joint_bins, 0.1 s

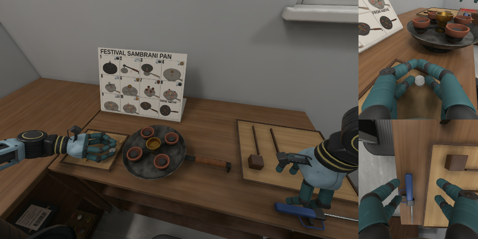R joints 65 74 -53 137 95 -104 59, 334 -247 105, 0 0 -100, 100 4 0, 66, tips 19 -41 132, 19 41 131, -19 41 131, -19 -41 131. L joints 80 106 -109 110 162 -51 -17, 381 336 36, 43 -80 -42, -88 -47 0, 0, tips 19 5 131, 19 -8 131, -19 -14 131, -19 20 131. Torso joints 549. Base. Head 12 45. Camera 131 18 492, 69 15 -71, 21 -98 0

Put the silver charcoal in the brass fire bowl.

128 128 128 128 128 128 128 150 128 128 128 128 128 128 128 128 128 128 128 128 128 129 129 129 127 127 130 0 128 128 128 128 128 128 128 128 128 128 128 128 128 128 128 128 128 128
